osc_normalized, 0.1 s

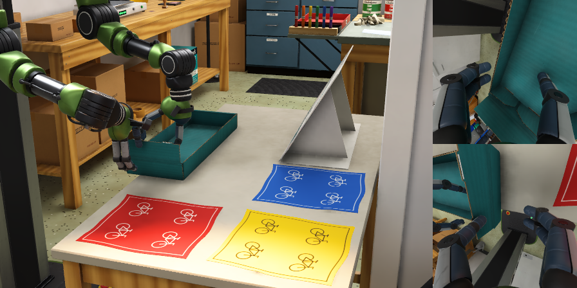R 441 -143 81, 4 46 -89, 10 -89 -45, 64, tips 0 -41 145, 12 40 147, -12 40 147. L 421 17 60, -55 -24 -80, 79 18 -59, 82, tips 0 68 148, 12 -31 146, -12 -31 147. Base. Camera 1125 -1437 621, -32 89 -34, 94 33 -1

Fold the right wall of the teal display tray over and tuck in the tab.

[0.030, 0.028, -0.002, 0.003, 0.024, -0.023, -0.05, 0.000, -0.005, 0.006, 0.000, 0.000, 0.000, 0.000, 0.000, 0.000, 0.000, 0.000, 0.000, 0.000, 0.000, 0.000, -0.38, 0.000, 0.000, 0.000, 0.000, 0.000, 0.000, 0.000, 0.000, 0.000, 0.000, 0.000, 0.000]
